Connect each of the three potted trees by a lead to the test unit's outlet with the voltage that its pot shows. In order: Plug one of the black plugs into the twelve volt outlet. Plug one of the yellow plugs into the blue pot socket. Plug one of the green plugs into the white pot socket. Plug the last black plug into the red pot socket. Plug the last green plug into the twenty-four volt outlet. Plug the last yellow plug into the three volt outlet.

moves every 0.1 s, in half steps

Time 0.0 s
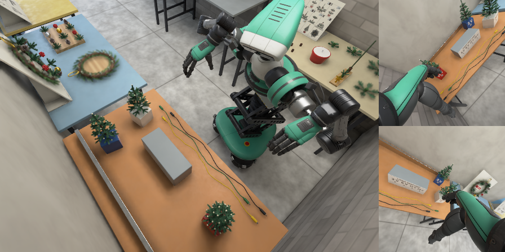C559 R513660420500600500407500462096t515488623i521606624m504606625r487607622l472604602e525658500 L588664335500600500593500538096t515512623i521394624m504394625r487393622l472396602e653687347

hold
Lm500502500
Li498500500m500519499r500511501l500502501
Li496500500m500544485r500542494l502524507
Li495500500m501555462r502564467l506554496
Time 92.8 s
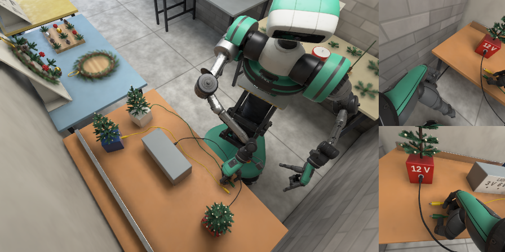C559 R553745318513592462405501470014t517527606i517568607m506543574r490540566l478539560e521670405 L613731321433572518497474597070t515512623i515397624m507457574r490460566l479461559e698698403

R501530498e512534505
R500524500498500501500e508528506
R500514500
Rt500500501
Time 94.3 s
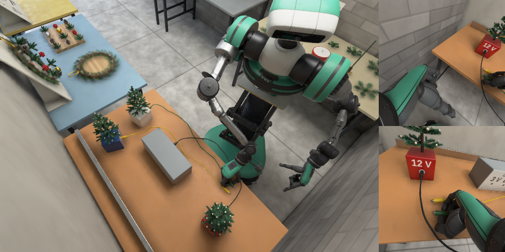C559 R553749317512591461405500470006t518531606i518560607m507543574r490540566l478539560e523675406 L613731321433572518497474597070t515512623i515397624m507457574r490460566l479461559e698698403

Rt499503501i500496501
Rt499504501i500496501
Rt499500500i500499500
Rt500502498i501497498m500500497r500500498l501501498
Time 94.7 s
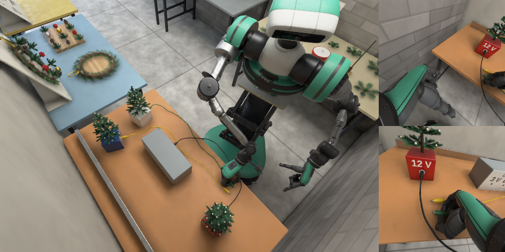C559 R553749317512591461405500470003t518532607i518558608m507543574r490540566l478539560e523675406 L613731321433572518497474597070t515512623i515397624m507457574r490460566l479461559e698698403

Rr500500497
Rt500504499i501496499m500500497l501500497
Rt500505498i501495498m500500497r500500497l500500497
R501500502t500510495i501490495m500500497r500500497
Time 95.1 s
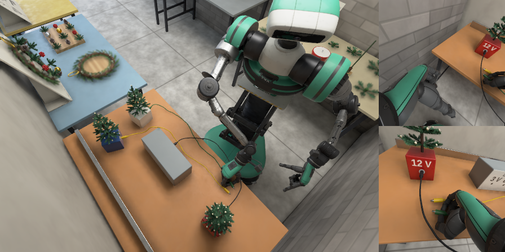C559 R553749317512591461405500470002t519533606i519557607m507543571r490540563l479539557e523675406 L613731321433572518497474597070t515512623i515397624m507457574r490460566l479461559e698698403

R500492500t501516491i503485491m500500497l500500498
R498482501t501516491i503485491m500500497r500500497l501501498
R498472501t500513493i502488494m500500497l501501498
R498468501t500509496i502493497m500500497r500501497l500501498
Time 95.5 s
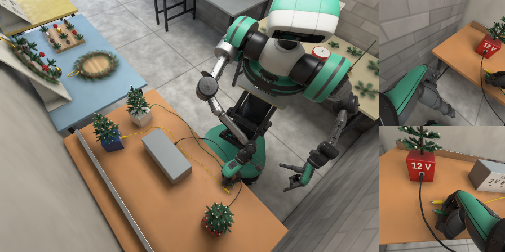C559 R553746317512591461405500470001t519534606i520556607m507543567r490540559l479540554e521674406 L613731321433572518497474597070t515512623i515397624m507457574r490460566l479461559e698698403

R500466500t499508496i500493497m500500497l500500498
R499470498t501508496r500501498l500501498
R502476499m500501498
R500484500
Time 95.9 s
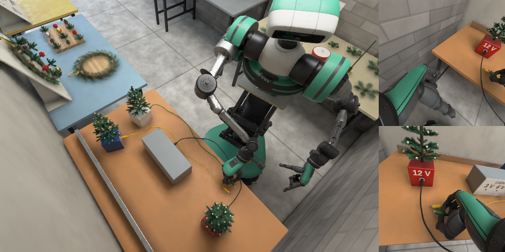C559 R553740317512591461405500470001t518534606i519556607m507544564r490541557l479541552e520671406 L613731321433572518497474597070t515512623i515397624m507457574r490460566l479461559e698698403

Rm500501499r499501499l500501499
hold
hold
E492503
E468513
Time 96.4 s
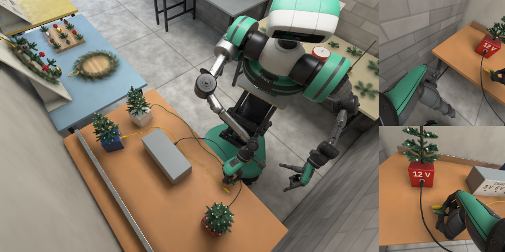C559 R553739317512591461405500470001t518534606i519556607m507545563r490542556l478542551e519670406 L613731321433572518497474597070t515512623i515397624m507457574r490460566l479461559e698698403

E435527
E404539
E389546
E392544
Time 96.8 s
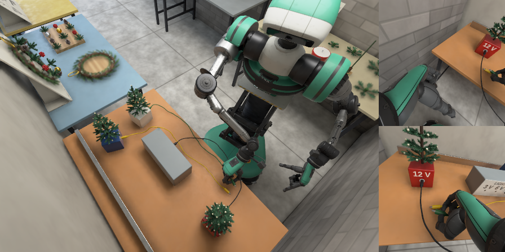C559 R553739317512591461405500470001t518534606i519556607m507545563r490542556l478542551e519670406 L613731321433572518497474597070t515512623i515397624m507457574r490460566l479461559e698698403

E416534
E450520
hold
hold
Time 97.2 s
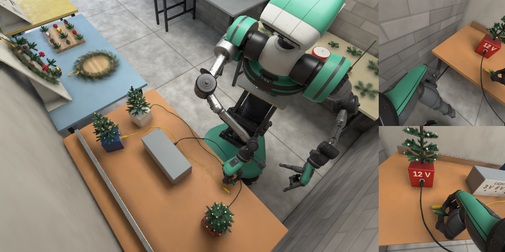C559 R553739317512591461405500470001t518534606i519556607m507545563r490542556l478542551e519670406 L613731321433572518497474597070t515512623i515397624m507457574r490460566l479461559e698698403

hold
hold
hold
hold
R484494511501510496500 L489498504503504500500
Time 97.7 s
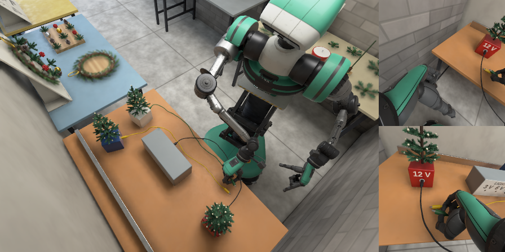C559 R553739317512591461404500471001t518534606i519556607m507545563r490542556l478542551e519670406 L612731321433572518498474596070t515512623i515397624m507457574r490460566l479461559e698698403

R465488524503520490500 L477494508506508499500
R451480536504528485500 L466494509507510498500
R444476545502530484500t501509495r500501500 L459494512507512498500
R441472553503532482500 L451494516510514497500
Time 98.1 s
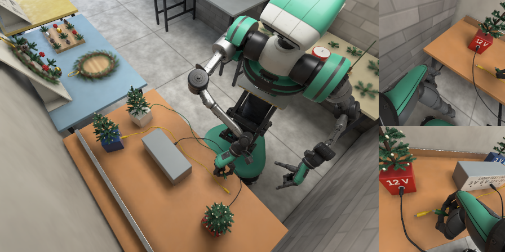C559 R541734326514591460401512492001t518534606i519556607m507545563r490543556l478542551e512669412 L604730323436572528505468595070t515512623i515397624m507457574r490460566l479461559e697700395

R439468559505534484500t501511493i502491495 L444492518511518496500
R438464563503534482500t501513492i502489494 L438492519512520494500
R440464567503532482500t501514492i503488493 L436492519510520493500
R440468570503532482500t501516491i503486492 L434492521509520492500
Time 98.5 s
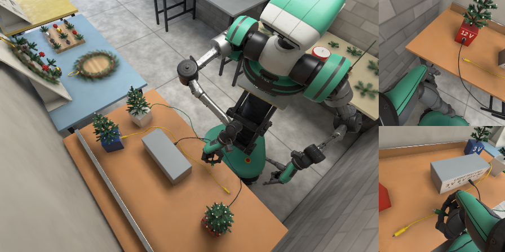C559 R528727339516590459404525516001t519534606i519556607m507545563r490543556l478542551e500667423 L591729328444571542517460590070t515512623i515397624m507457574r490460566l479461559e693702380

R441472573502534481500t501517490i503485491 L436494522507522490500
R441476576500534480500 L433496523506522489500
R440482580497532480500 L429498525506520489500
R443492583497532480500 L429498525504520491500
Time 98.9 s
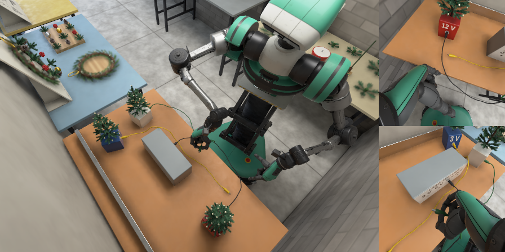C559 R515722355518587453416538539001t519535606i519556607m507545563r490543556l478542551e491665441 L576729333458573554528454584070t515512623i515397624m507457574r490460566l479461559e681704364

R445502584494532481500 L429498525503520490500
R443512580492532481500 L429498525503520490500
R441520579492532481500t501516491i502486492 L429500525503520490500
R442532574490530483500t500511494i501491495m500501499r500501499 L433500523504520491500
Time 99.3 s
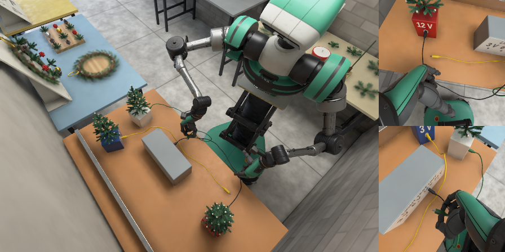C559 R502725372517581444434552554001t519535606i519556608m507545563r490543556l478542551e487665462 L561729338473574561537449578070t515512623i515397624m507457574r490460566l479461559e663707354

R443542570488530483500t500508496i500494497 L437500521504518491500
R445550564486530485500 L446498519503514492500
R447552555485530486500i501493497 L455496517502512494500
R451550539486526489500m500500501 L463498513504510495500
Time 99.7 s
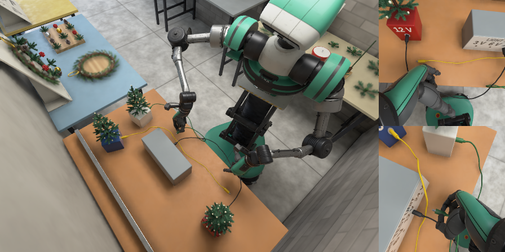C559 R489736384512573432454564561002t518535606i518557608m507546562r490544555l478542550e488665480 L550728342484573566542444572070t515512623i515397624m507457574r490460566l479461559e648707350

R459544522488520493500t501510494i502491495 L468500509502508497500
R466526499491514496500t501511494i502489494 L474500508502506497500
R469508485t501513493i502488493 L480500507502504497500
R474500481t501512493i502489494 L482498507501504498500
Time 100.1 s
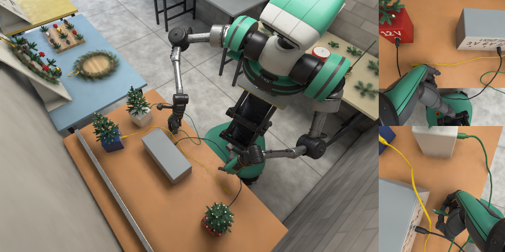C559 R481741383509569428461569561001t518534606i523556608m507546563r490544555l478542550e489666483 L545728343489572568544442569070t515512623i515397624m507457574r490460566l479461559e640706349

R482498484t500508496i500493497m500500499 L486498505501504498500
R489498492i497493496 L493498502
Rt501508496 L499500502
Ri502491495
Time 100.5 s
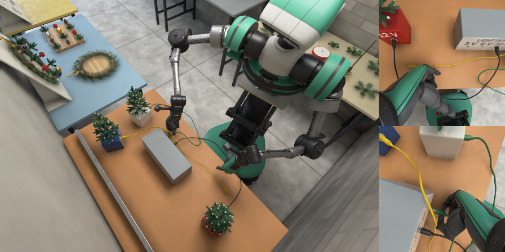C559 R479741381509569428461569561001t518534606i519556608m507546562r490544555l478542550e489666481 L543728344491572569544441568070t515512623i515397624m507457574r490460566l479461559e638705349

L500500500
hold
hold
R494498495504494495500
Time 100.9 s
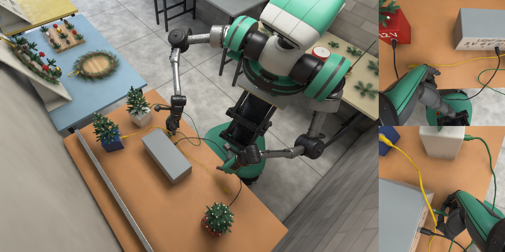C559 R479741381509569428461569561002t518534606i519556608m507546562r490544555l478542550e489666481 L543728344491572569544441568070t515512623i515397624m507457574r490460566l479461559e638705349

R488496493507488490500
R488496493506490492500
R492498494
R495498494
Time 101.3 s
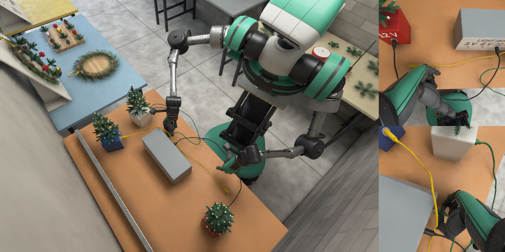C559 R477740380516571431460568561001t518534606i519556608m507546562r490544555l478542550e488666478 L543728344490572569544441568070t515512623i515397624m507457574r490460566l479461559e638705349

R492498494
R492498494
R490496493t500510496i501491495m500500501
R488496493t501512495i502489494
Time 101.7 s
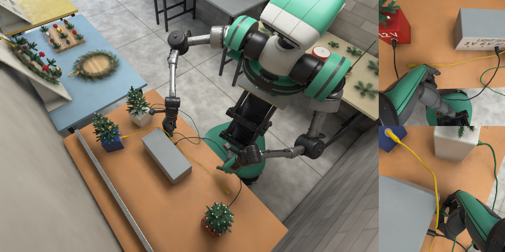C559 R476740379516571431460568561001t518535606i519556608m507546562r490544555l478542550e488667477 L543728344490572569544441568070t515512623i515397624m507457574r490460566l479461559e638705349

R486496492t501513493i502487492
R484496491t502515492i501485491
R482494487t504516491i497484489
R482494487t506517490i501482488
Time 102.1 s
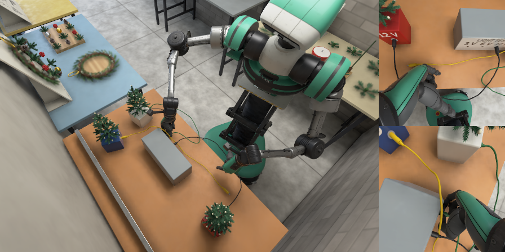C559 R474740378516571431461568561000t513536606i519557609m507546563r490544555l478542550e488667476 L544728344490572569544441568070t515512623i515397624m507457574r490460566l479461559e638705349

R483496490
R486498492
R488498493
R494500495
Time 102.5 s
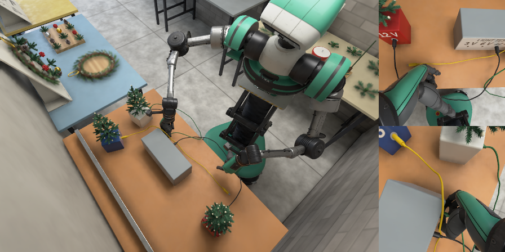C559 R473740377516571431460568561000t513536606i518557609m507546563r490544555l478542550e488667475 L544728344490572569544441568070t515512623i515397624m507457574r490460566l479461559e638705349

R497500498
hold
hold
hold
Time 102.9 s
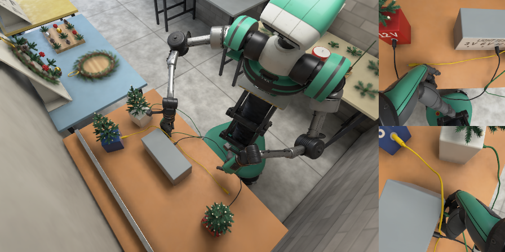C559 R473740377516571431460568561000t513536606i518557609m507546563r490544555l478542550e488667475 L543728344490572569544441568070t515512623i515397624m507457574r490460566l479461559e638705349

Rt506515491i504484489m500499501r500499501l500500501
Rt505506498i502494494m500499505r500500503l501498504
Rt504495500i500506498m500498508r500498508l501498506
Rt503491502i499511499m499501507r500498506l501498507
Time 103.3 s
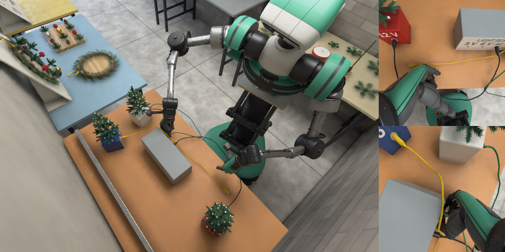C559 R473740377516571431460568561003t516534605i519559607m507544569r490542561l479540555e488667475 L543728344490572569544441568070t515512623i515397624m507457574r490460566l479461559e638705349

R497500498t503490502i498511500m500500506
Rt501491501m500500504r500500502l500499503
Rt501494499i499502500m500499503r500500502
Rr500500502
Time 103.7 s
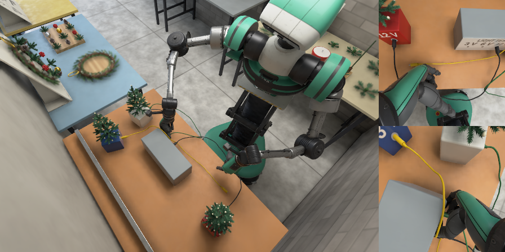C559 R473740377516571431460568561017t518524606i517569608m506544574r490541564l479539559e488667475 L543728344490572569544441568070t515512623i515397624m507457574r490460566l479461559e638705349

R507498508i500499500 L504498498
R519494522r500499501 L508498496499498502500
R532488534500496500500t500500501r500499501 L512498494498496503500
R543480542500492503500t500501501 L515496494498496503500
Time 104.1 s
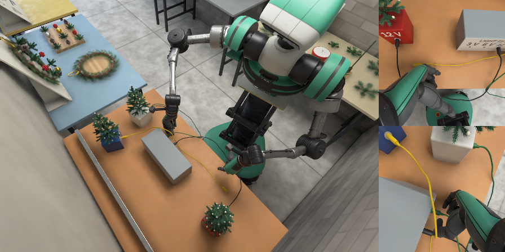C559 R478738382517571432459568560018t518523606i517568608m506544574r490540566l479539559e488665480 L545728343488573568544443569070t515512623i515397624m507457574r490460566l479461559e640706349

R546474532502486507500t499502500 L516494492496496505500
R538468506506476512500t499502500 L517496490495494504500
R534466478508470513500t499502500 L518496489495494504500
R534466458506468515500 L522496487496494505500
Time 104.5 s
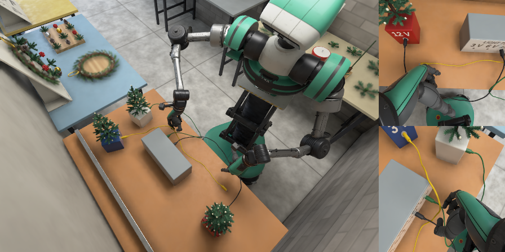C559 R486731382522575438442562554015t517525607i517568608m506544574r490540566l479539559e489663482 L549727341483575564542447573070t515512623i515397624m507457574r490460566l479461559e645706349

R537468447505468516500 L524498485496494505500
R539472441505468516500e489502442 L525496486495492506500
R543478439504468515500 L528496486494492505500
R547482437504468515500 L529498484494492505500
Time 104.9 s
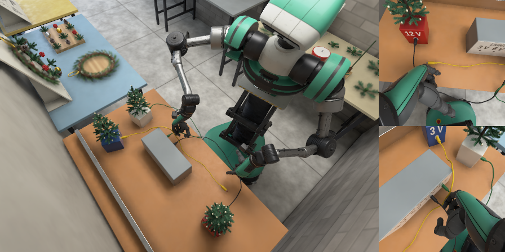C559 R496726370527580446424552539015t517526607i517568608m506544574r490540566l479539559e487664471 L555727337477577560540452578070t515512623i515397624m507457574r490460566l479461559e653706351

R549490437502468517500 L528496483494492505500
R552494434501468516500 L530494483494490505500
R555498433499468514500 L529496484492492507500
R558502436499468514500 L529498484492492507500
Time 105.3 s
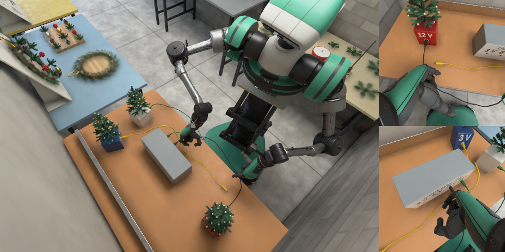C559 R508725356530584454411542519015t517526607i517568608m506544574r490540566l479539559e488667456 L561726334469579554537458583070t515512623i515397624m507457574r490460566l479461559e661706352

R557504440500468517500 L528496483494492505500
R554508441498468516500 L525496486496492505500
R553512442496468515500 L523498490496494505500
R551514445496468515500 L520498490495494504500
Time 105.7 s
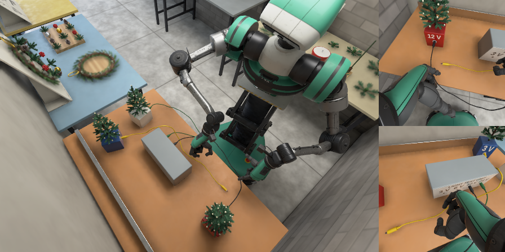C559 R520728344530587460405531495015t517526607i517568608m506544574r490540566l479539559e491669442 L566725331464579549534462586070t515512623i515397624m507457574r490460566l479461559e669705355

R549514447496468515500 L520498490495494504500
R548516446496468515500 L517498490495496504500
R546518445495468514500 L516498492496496502500
R542518447493468512500 L515498494496496502500
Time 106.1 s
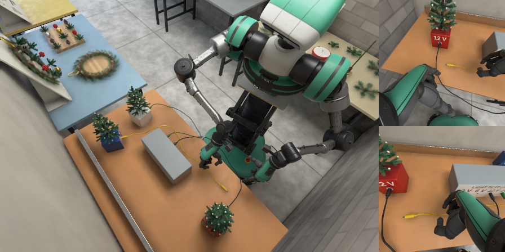C559 R530731334530589465406522474015t517526607i517568608m506544574r490540566l479539559e497670431 L569725329460580545531466589070t515512623i515397624m507457574r490460566l479461559e674704357

R538518449492468514500 L513498492498496503500
R533516449490468513500 L512498494498496503500
R527514450492468511500 L511498496
R522516454492468511500 L509498494497498500500
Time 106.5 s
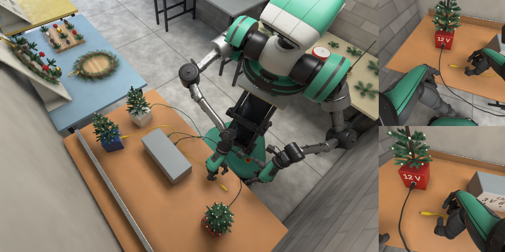C559 R538735322530590468415510448015t517526607i517568608m506544574r490540566l479539559e502672423 L572725327458580542530468590070t515512623i515397624m507457574r490460566l479461559e677703358

R518514456490470510500 L508498496497498500500
R516512462490474507500 L508498496498498503500
R514510468492478504500 L508500496498498503500
R509508474495482504500 L507500498499498502500
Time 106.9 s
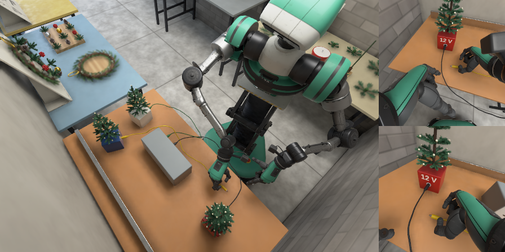C559 R542738314532589468427502432015t517526607i517568608m506544574r490540566l479539559e506672419 L574725326456580540529471591070t515512623i515397624m507457574r490460566l479461559e679703360

R505504484495490504500 L504498498
R500502493497496500500 L502498497
hold
R500500500
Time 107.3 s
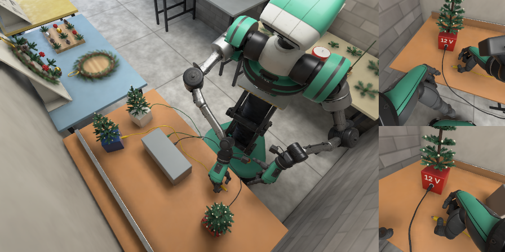C559 R543739312532589468429500430015t517526607i517568608m506544574r490540566l479539559e507673418 L574725326456580540528471591070t515512623i515397624m507457574r490460566l479461559e680702360

L502500501
hold
hold
R502516504
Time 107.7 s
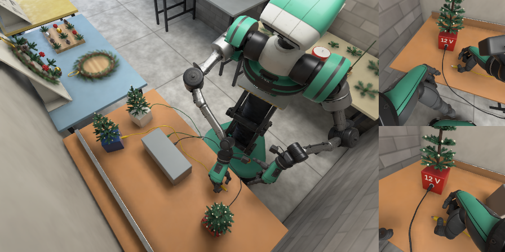C559 R543739312532589468429500430015t517526607i517568608m506544574r490540566l479539559e507673418 L574725326456580540528471591070t515512623i515397624m507457574r490460566l479461559e680702360

R505534506500502500500
R505540506
R502534504
R500528503
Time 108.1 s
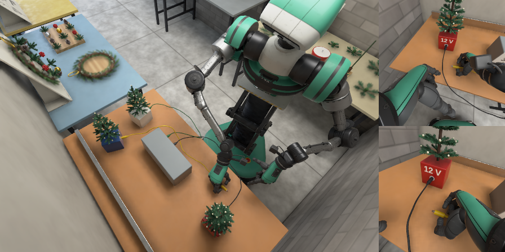C559 R543747313532589468428501430015t517526607i517568608m506544574r490540566l479539559e509677418 L574725326456580540528471591070t515512623i515397624m507457574r490460566l479461559e680702360

R500522503
R500514500
R500506500
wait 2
Rt500504500i500495500
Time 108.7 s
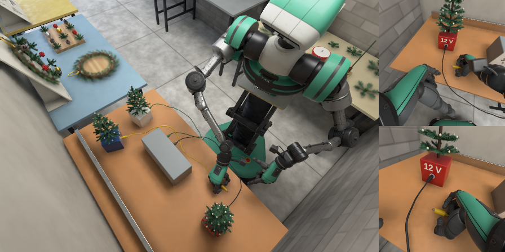C559 R544749313532589468428500430015t517526606i517568607m506544574r490540566l479539559e510678418 L575725326456580540528471591070t515512623i515397624m507457574r490460566l479461559e680702360

hold
hold
Rt500503500i501496500
Ri501496500
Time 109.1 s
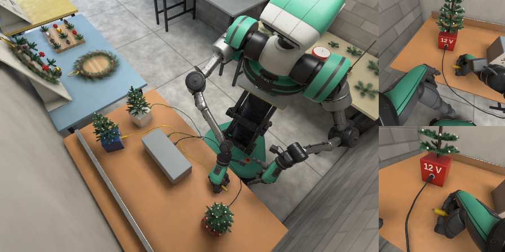C559 R544749313532589468428500430009t518529606i518563607m506544574r490540566l479539559e510678418 L575725326456580540528471591070t515512623i515397624m507457574r490460566l479461559e680702360

Ri501496501
Rt499503501i500496501
Rt499504501i500496501
Ri500495500
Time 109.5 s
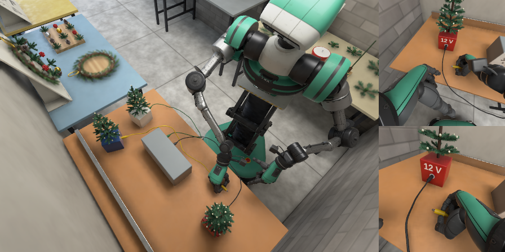C559 R544749313532589468428500430004t518532607i519558608m506544574r490540566l479539559e510678418 L575725326456580540528471591070t515512623i515397624m507457574r490460566l479461559e680702360

Rt500504500i500497500
Rt500501499i500498499
Rt500503498i501497498m500500497r500500497l500501498
Rl501500497
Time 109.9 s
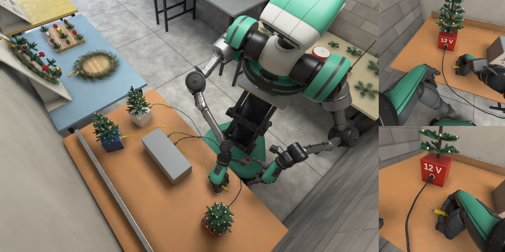C559 R544749313532589468428500430002t518533606i519557608m506544574r490540565l479539559e510678418 L575725326456580540528471591070t515512623i515397624m507457574r490460566l479461559e680702360

R500502503t500507496i501493496m500500497r500500497l501500497
R500496503t501512494i502488493m500500497r500500497l501500498
R499488502t502515491i503485490m500500497r500500497l500500498
R500478500t501511495i502489494m500500497l500500498
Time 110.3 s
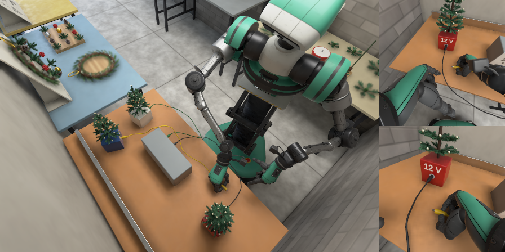C559 R544748313532589468428500430001t518534605i519556607m506544569r490540561l479539556e509678418 L574725326456580540528471591070t515512623i515397624m507457574r490460566l479461559e680702360

R500470500t500508497i501492496m500500497r500500497l500501498
R500464500t500507498i501492497m500500497l501501498
R498464499m500500497r500501497l500501498
R500470500t501507497m500500497l500501498
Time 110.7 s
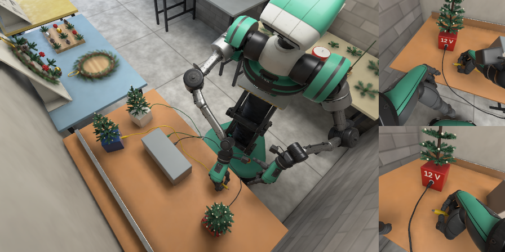C559 R543742313532589468428500430001t518534606i518556608m506544566r490540559l479540553e507674419 L574725326456580540528471591070t515512623i515397624m507457574r490460566l479461559e680702360

R500478500
hold
Ri502492495m500501499r499501499l500501499
R500500500
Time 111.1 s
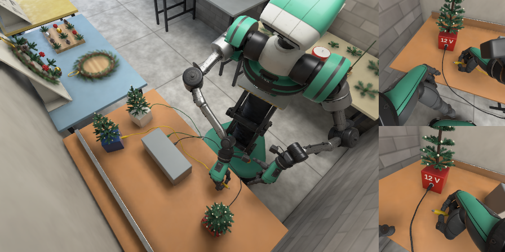C559 R543738313532589468428500430001t518534606i518556608m506544563r490541557l478541551e506673419 L574725326456580540528471591070t515512623i515397624m507457574r490460566l479461559e680702360

hold
R499498504501508498500r500502499 L496500499500498500500
R496498512505522494500 L491500498501496498500
R494500518508530489500e502500497 L487500498
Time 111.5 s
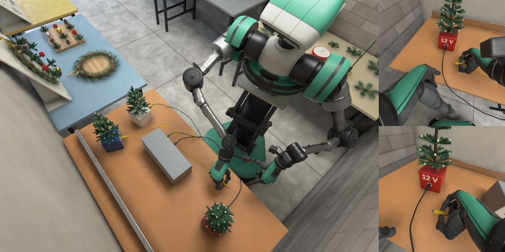C559 R543738314531589467423503436001t518534606i519556608m506545563r490543556l478542551e506673419 L574725325456580539527470592070t515512623i515397624m507457574r490460566l479461559e679703360

R494498518508534489500 L485500496503496500500
R492496517508534489500t501508496i501491495 L485502496506496499500
R491498518508534489500 L484502495504496498500
R486494519507534488500i501492495 L481502496504494498500
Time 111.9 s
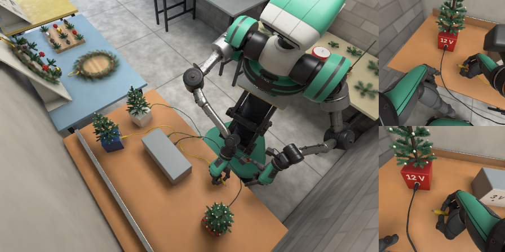C559 R541738318530589465412513455001t518534606i519556608m506545563r490543555l478542551e507674418 L571725325455580540525468591070t515512623i515397624m507457574r490460566l479461559e674704358

R484490518505534486500 L478502496506494499500
R483490520506532489500 L475504496506494499500
R480488520506532489500 L474506495506492499500
R476486522504534488500t501507497 L472504494506492499500
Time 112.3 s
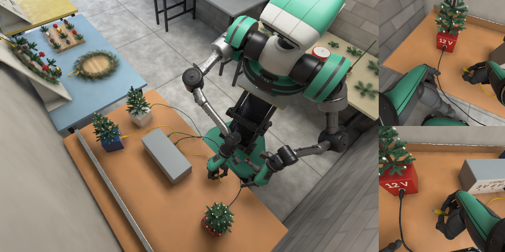C559 R537736322529587461404524483001t518534606i519556608m506545563r490543555l478542551e506674419 L565726323454578542519463591070t515512623i515397624m507457574r490460566l479461559e668706356

R472484524504534488500 L468502493508490499500
R471486526502534487500t501508496 L468504493508490499500
R471486529502534487500t502510495i502490494 L469504492507492498500
R467488531501534488500t501507497i501492496 L472502494506492499500
